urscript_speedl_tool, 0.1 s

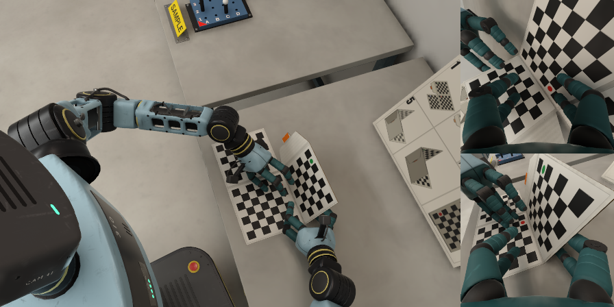R 146 885 250, -9 53 85, 99 13 2, 58, tips 19 -37 131, 19 38 131, -19 36 131, -19 -37 131. L 82 896 327, 59 68 -43, -54 73 41, 58, tips 19 37 131, 19 -37 131, -19 -37 131, -19 37 131. Base. Camera 938, -4 91 42, 100 4 0

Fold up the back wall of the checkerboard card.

speedl(in_tool([-0.054, -0.030, 0.009, 0.12, -0.06, -0.64]), a=5) # right
rq_move(126) # right
set_thumb([0.000, 0.000, 0.000]) # right
set_index([0.000, 0.000, 0.000]) # right
set_middle([0.000, 0.000, 0.000]) # right
set_ring([0.000, 0.000, 0.000]) # right
speedl(in_tool([0.000, 0.000, 0.000, 0.00, 0.00, 0.00]), a=5) # left
rq_move(54) # left
set_thumb([0.000, 0.000, 0.000]) # left
set_index([0.000, 0.000, 0.000]) # left
set_middle([0.000, 0.000, 0.000]) # left
set_ring([0.000, 0.000, 0.000]) # left
set_base([0.000, 0.000, 0.00])
